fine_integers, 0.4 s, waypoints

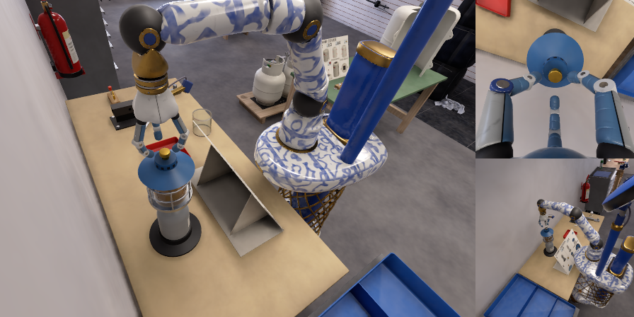R 563 101 420, 0 0 -100, 0 100 0, 49, tips 0 -33 147, 28 16 147, -28 16 147. Base. Camera 616 558 839, -35 -61 -71, -91 40 10
56319,10054,42013,-6,-31408,-5,4872,0,-3265,14665,2794,1603,14692,-2796,1601,14692,0,0,0

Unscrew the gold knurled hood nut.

56101,10068,39795,122,-31411,4,3715,0,-2487,14464,1842,1058,14392,-1844,1055,14392,18,26,0
